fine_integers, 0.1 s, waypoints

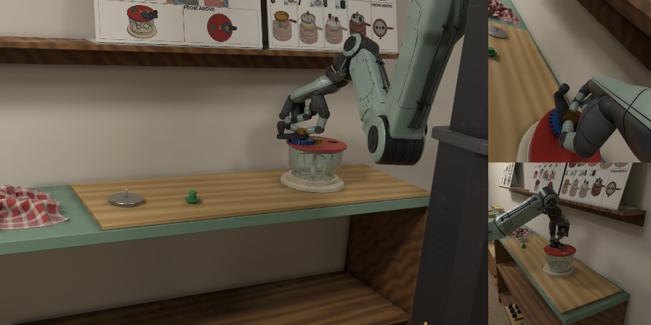R 594 -55 970, 0 0 -100, 82 57 0, 11, tips 23 35 128, 24 76 130, 8 54 76, -13 51 68. Camera -775 794 1303, 86 -43 -25, -43 -90 7
59391,-5475,97000,14491,27843,64,1074,2259,3537,12797,2360,7635,13027,837,5407,7566,-1334,5131,6779

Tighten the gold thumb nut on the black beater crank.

59403,-5434,96790,15041,27549,27,0,2349,4516,12412,2554,6636,12629,839,5455,7596,-1330,5080,6784
